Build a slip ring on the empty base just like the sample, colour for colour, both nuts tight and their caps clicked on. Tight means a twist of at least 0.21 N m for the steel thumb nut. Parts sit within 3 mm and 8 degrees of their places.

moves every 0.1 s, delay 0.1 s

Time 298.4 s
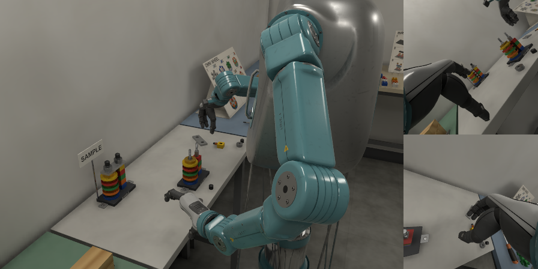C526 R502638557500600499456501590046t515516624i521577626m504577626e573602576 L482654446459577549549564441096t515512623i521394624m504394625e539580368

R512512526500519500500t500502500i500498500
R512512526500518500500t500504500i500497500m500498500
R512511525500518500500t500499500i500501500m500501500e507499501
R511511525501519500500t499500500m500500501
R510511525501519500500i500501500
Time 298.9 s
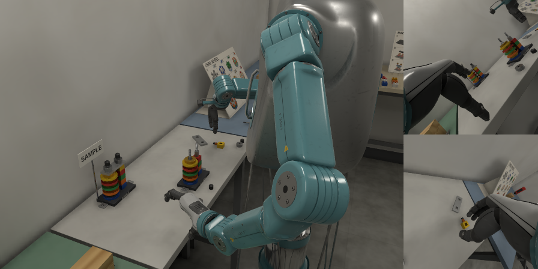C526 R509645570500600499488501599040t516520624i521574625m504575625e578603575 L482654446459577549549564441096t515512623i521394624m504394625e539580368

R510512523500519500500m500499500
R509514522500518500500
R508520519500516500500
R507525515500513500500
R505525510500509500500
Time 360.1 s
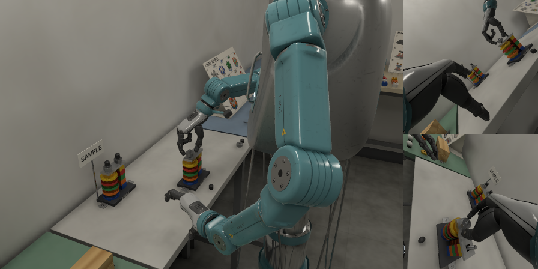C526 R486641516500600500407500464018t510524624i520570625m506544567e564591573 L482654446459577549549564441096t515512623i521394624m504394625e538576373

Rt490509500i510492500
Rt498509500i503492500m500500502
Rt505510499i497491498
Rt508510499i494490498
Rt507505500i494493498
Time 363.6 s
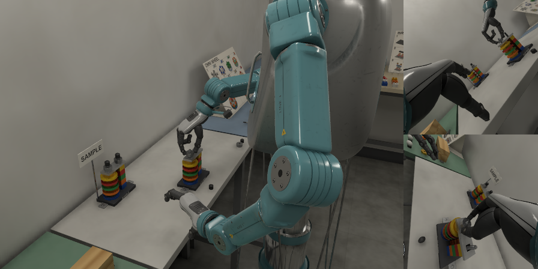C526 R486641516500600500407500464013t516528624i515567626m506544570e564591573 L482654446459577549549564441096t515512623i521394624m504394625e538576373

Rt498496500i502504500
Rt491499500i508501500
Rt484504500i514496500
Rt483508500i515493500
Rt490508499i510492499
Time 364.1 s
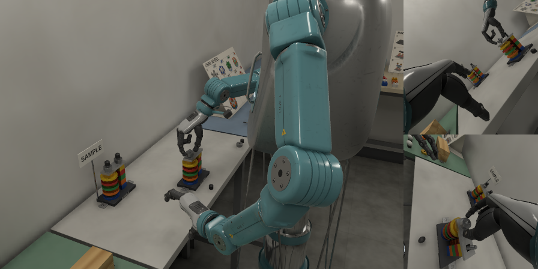C526 R486641516500600500407500464015t505526625i526568626m506544570e564591573 L482654446459577549549564441096t515512623i521394624m504394625e538576373

Rt499509499i502492499
Rt506510499i495490498
Rt508510499i494490498
Rt507505500i495494499
Rt507504499i495495498
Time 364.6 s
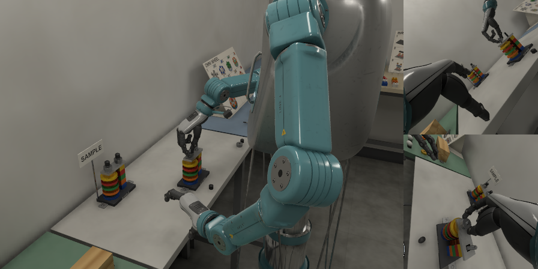C526 R486641516500600500407500464001t501536624i530560625m506544570e564591573 L482654446459577549549564441096t515512623i521394624m504394625e538576373

Rt508503499i494495498
Rt510503499i494495498
Rt511504499i493495498
Rt512505498i493495497
Rt512506498i493494497
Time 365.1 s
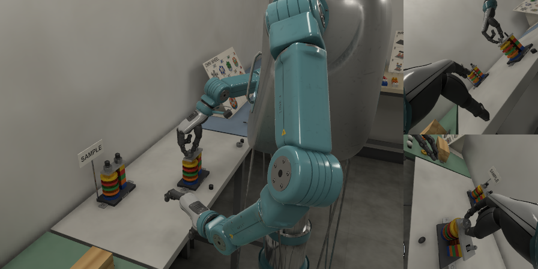C526 R486641516500600500407500464008t507531624i523564626m506544570e564591573 L482654446459577549549564441096t515512623i521394624m504394625e538576373

Rt510508497i494492497
Rt508509498i497492498
Rt504498500i498502500
Rt502495500i499505500
Rt500495500
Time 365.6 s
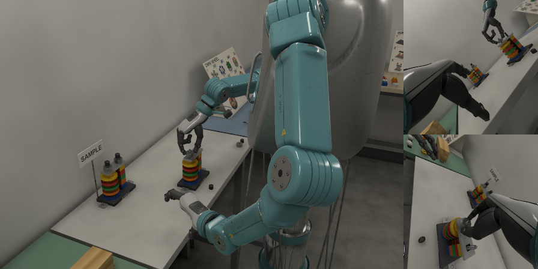C526 R486641516500600500407500464012t516529624i515566625m506544570e564591573 L482654446459577549549564441096t515512623i521394624m504394625e538576373

Rt493497500i505503500
Rt486502500i512499500
Rt483506500i516494500
Rt487509500i512492500
Rt496509500i505491500
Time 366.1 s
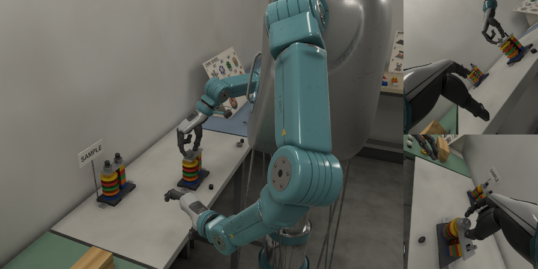C526 R486641516500600500407500464015t504526624i526569626m506544570e564591573 L482654446459577549549564441096t515512623i521394624m504394625e538576373

Rt504510499i498491499
Rt508510499i494490498
Rt508505499i495493498
Ri495494498
Rt508504499i495495498
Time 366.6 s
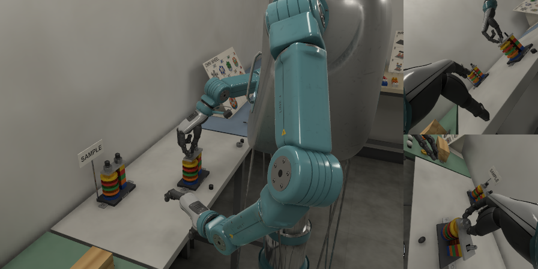C526 R486641516500600500407500464002t502535624i529560626m506544570e564591573 L482654446459577549549564441096t515512623i521394624m504394625e538576373

Rt509504499i494495498
Rt510504499i493495498
Rt511504498i492495497
Rt512506498i493494497
Rt511507498i494493498
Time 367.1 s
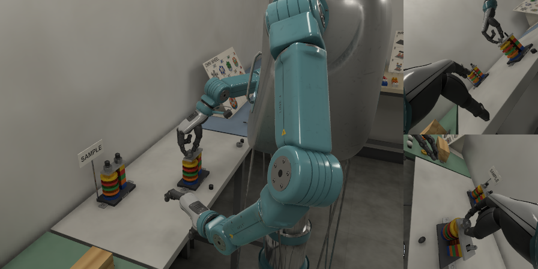C526 R486641516500600500407500464009t508530624i521565626m506544570e564591573 L482654446459577549549564441096t515512623i521394624m504394625e538576373

Rt509508498
Rt504499500i497501500
Rt502496500i498504500
Rt501495500i498505500
Rt497496500i503504500
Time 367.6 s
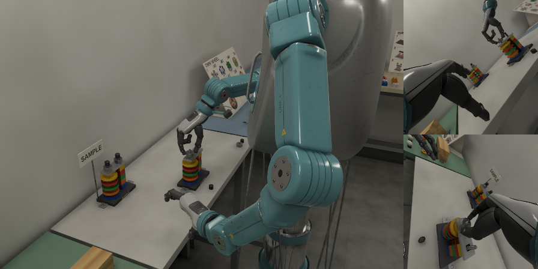C526 R486641516500600500407500464015t516527624i515568626m506544570e564591573 L482654446459577549549564441096t515512623i521394624m504394625e538576373

Rt490499500i510500500
Rt484505500i515495500
Rt484508500i515492500
Rt491509499i508492499
Rt500510499i500491499
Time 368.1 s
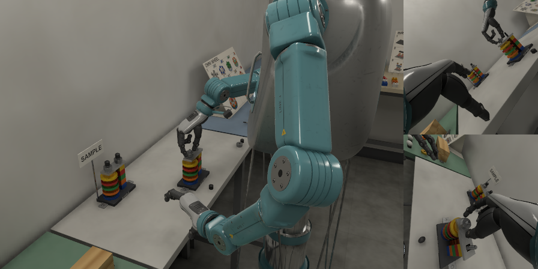C526 R486641516500600500407500464011t499529625i532565626m506544570e564591573 L482654446459577549549564441096t515512623i521394624m504394625e538576373

Rt507510499i495490498
Rt508509499i494491498
Rt508504500i495494498
Ri495495498
Rt509503499i494495498
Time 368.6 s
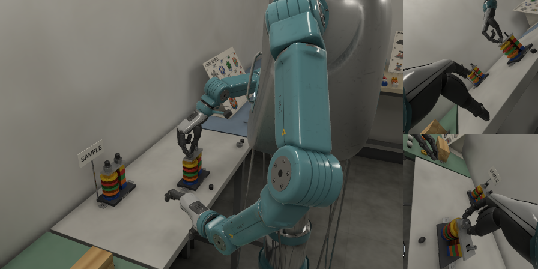C526 R486641516500600500407500464002t502536624i529560626m506544570e564591573 L482654446459577549549564441096t515512623i521394624m504394625e538576373

Rt510503499i493495498
Rt511504498i492495497
Rt512505498i493494497
Rt511507498i493493498
Rt510508498
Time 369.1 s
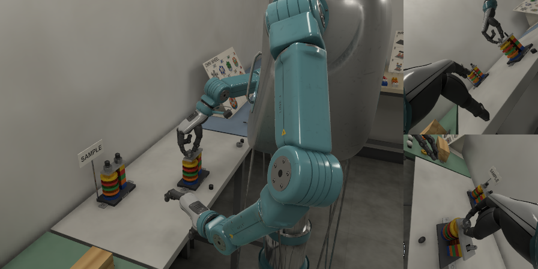C526 R486641516500600500407500464010t508530624i521565626m506544570e564591573 L482654446459577549549564441096t515512623i521394624m504394625e538576373

hold
Rt503497500i498503500
Rt502494500i499505500
R500501500t499495500i500505500
Rt493498500i507502500
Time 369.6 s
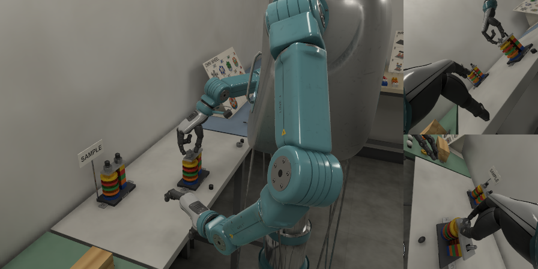C526 R486641516500600500407500464016t516525624i515569626m506544570e564591573 L482654446459577549549564441096t515512623i521394624m504394625e538576373

Rt485503500i513497500
Rt483507499i516493499
Rt488509499i511492499
Rt497509499i503492499
Rt505510500i496491499
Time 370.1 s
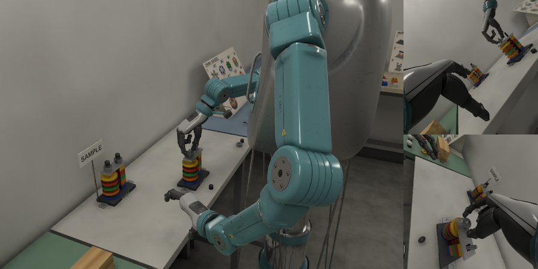C526 R486642516500600500407500464008t498531624i532563625m506544570e564591573 L482654446459577549549564441096t515512623i521394624m504394625e538576373

Rt508510499i494490498
Rt508505500i495493498
Ri495494498
Rt508503500i494495498
Rt510503499i494495498
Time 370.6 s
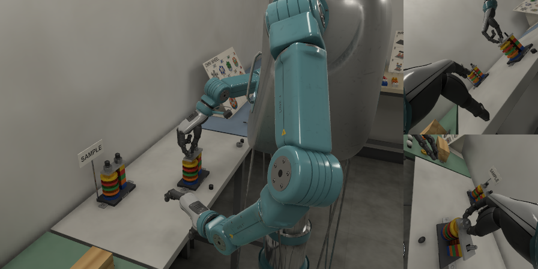C526 R486642516500600500407500464003t502535624i528561626m506544570e564591573 L482654446459577549549564441096t515512623i521394624m504394625e538576373

Rt511503498i493495497
Rt512505498i493494497
Rt511506498i493493498
Rt510507498i494492498
Rt508509498
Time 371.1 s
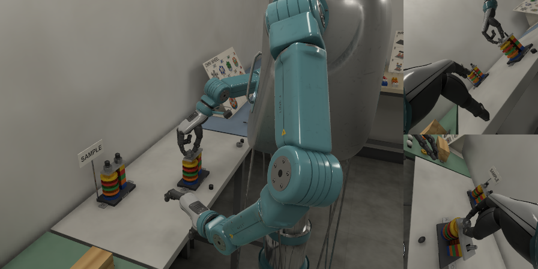C526 R486642516500600500407500464011t512529624i518566626m506544570e564591573 L482654446459577549549564441096t515512623i521394624m504394625e538576373

Rt504498500i498502500
Rt502495500i499505500
Ri499505500
Rt495497500i504503500
Rt488501500i511499500
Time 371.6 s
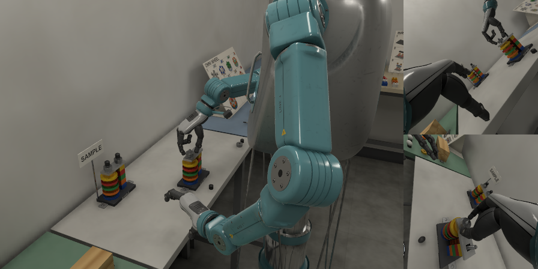C526 R486642516500600500407500464018t517525624i515570626m506544570e564591573 L482654446459577549549564441096t515512623i521394624m504394625e538576373

Rt483505500i516494500
Rt485508500i514492500
Rt493509499i506492499
Rt502510499i498491498
Rt508510499i494490498
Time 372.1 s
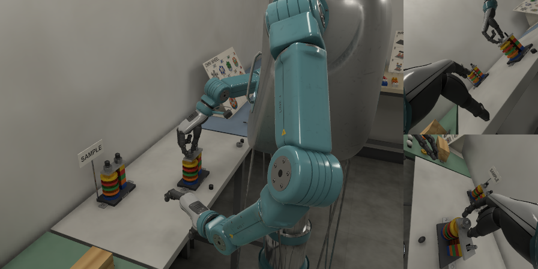C526 R486642516500600500407500464006t498533624i532562625m506544570e564591573 L482654446459577549549564441096t515512623i521394624m504394625e538576373

Rt509506500
Ri495494499
Rt508504499i495495498
Rt509503499i494495498
Rt510503498i493495497
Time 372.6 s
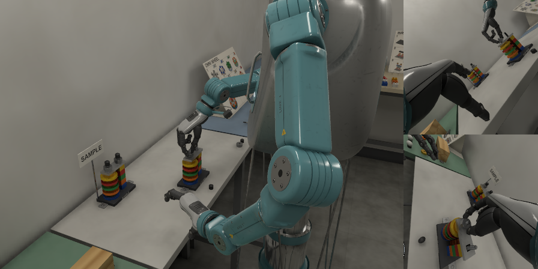C526 R486641516500600500407500464004t503534624i528561626m506544570e564591573 L482654446459577549549564441096t515512623i521394624m504394625e538576373

Rt511504498i493495497
Rt511506498i493494497
Rt511507498i494493498
Rt509508498i495492498
Rt505499500i496501500
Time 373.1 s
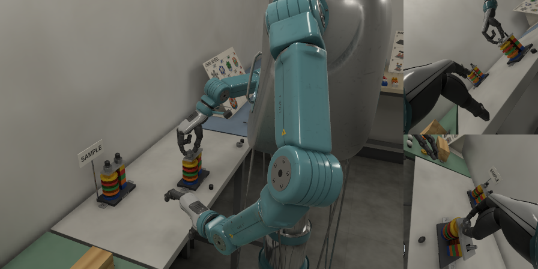C526 R486642516500600500407500464011t512529624i519566625m506544570e564591573 L482654446459577549549564441096t515512623i521394624m504394625e538576373

Rt503496500i498503500
Rt502495500i499505500
Rt498496500i502504500
Rt490499500i508501500
Rt484504500i514496500
